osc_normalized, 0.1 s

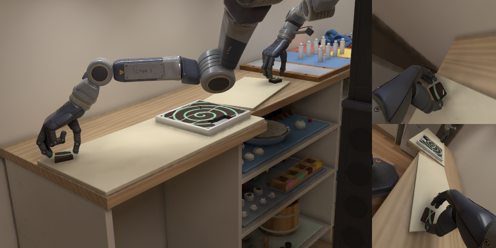R 485 -504 44, 1 1 -100, 24 97 1, 48, tips 15 16 125, 23 78 126, 6 78 125, -10 40 66, -21 39 59. L 524 468 36, 1 2 -100, -57 -82 -2, 51, tips 14 -13 124, 24 -80 125, 6 -80 125, -10 -40 66, -22 -39 59. Base. Camera -543 1140 532, 64 -69 -34, -74 -67 -4

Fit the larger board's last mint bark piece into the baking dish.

[0.000, 0.000, 0.000, 0.000, 0.000, 0.000, 0.00, 0.000, 0.000, 0.000, 0.000, 0.000, 0.000, 0.000, 0.000, 0.000, 0.000, 0.000, 0.000, 0.000, 0.000, 0.000, 0.000, -0.005, -0.013, 0.000, 0.000, 0.000, -0.07, 0.000, 0.000, 0.000, 0.000, 0.000, 0.000, 0.000, 0.000, 0.000, 0.000, 0.000, 0.000, 0.000, 0.000, 0.000, 0.000, 0.000, 0.000]
